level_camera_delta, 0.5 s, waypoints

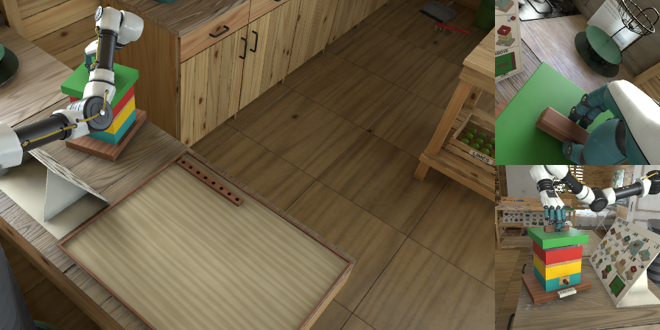R -378 1027 1343, -3 100 -1, -95 -2 31, 17, tips 15 29 124, 24 61 125, 6 61 125, -11 43 56, -22 42 51. Base. Camera 1288, 7 72 69, 100 -10 0

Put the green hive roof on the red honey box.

R499508500500500500485t502522492i498490497m500488494r500500500l501499500 B500500500
